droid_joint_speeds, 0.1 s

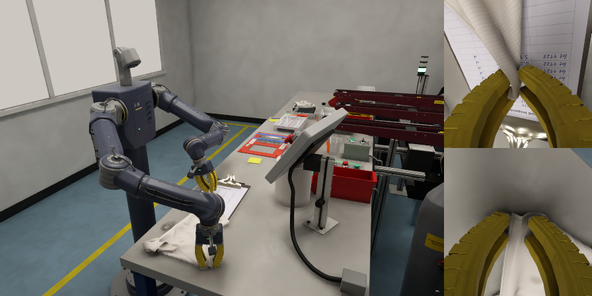R joints 75 52 -91 61 -119 91 53, 652 -550 866, -3 -1 -100, -94 -33 3, 21. L joints 64 1 -84 101 87 -122 37, 512 -136 901, 34 -4 -94, -93 12 -34, 1. Camera 974 -1339 1661, -29 88 -38, 95 31 -3

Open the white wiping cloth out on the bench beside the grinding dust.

[0.01, -0.02, 0.00, 0.00, 0.00, 0.01, 0.01, 0.83, 0.00, 0.00, 0.00, 0.00, 0.00, 0.00, 0.00, 0.99]
